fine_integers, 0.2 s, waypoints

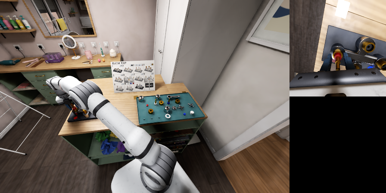R 696 316 88, -1 -1 -100, -3 -100 1, 34. Base. Head -31 43. Camera -5 107 657, 63 -38 -68, -51 -86 0
69603,31578,8757,31359,-436,-159,3446,0,0,0,-5390,7447

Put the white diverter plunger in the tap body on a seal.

69627,31584,11921,31361,-436,-151,3446,-11,-1,0,-5372,7446
